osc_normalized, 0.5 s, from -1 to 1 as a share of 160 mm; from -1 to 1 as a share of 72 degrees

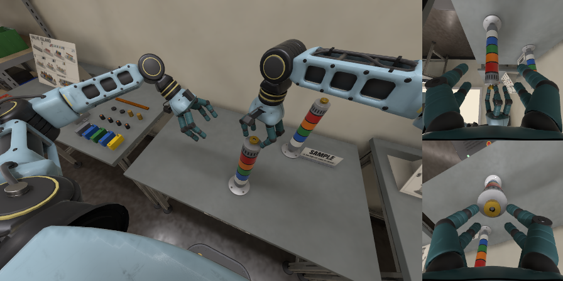R 471 31 343, 0 -1 -100, 38 92 -1, 44, tips 18 -30 131, 19 30 131, -19 30 131, -19 -30 131. L 449 201 336, 3 -70 -72, 100 4 0, 80, tips 19 48 131, 19 -48 131, -19 -48 131, -19 48 131. Base. Camera 124 33 710, 57 26 -78, 41 -91 0

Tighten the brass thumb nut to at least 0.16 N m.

[-0.030, 0.105, 0.001, 0.001, 0.002, 0.758, 0.21, 0.000, 0.000, 0.000, 0.000, 0.000, 0.000, 0.000, 0.000, 0.000, 0.000, 0.000, 0.000, 0.000, 0.000, 0.000, 0.000, 0.000, 0.000, -0.43, 0.000, 0.000, 0.000, 0.000, 0.000, 0.000, 0.000, 0.000, 0.000, 0.000, 0.000, 0.000, 0.000, 0.000, 0.000]
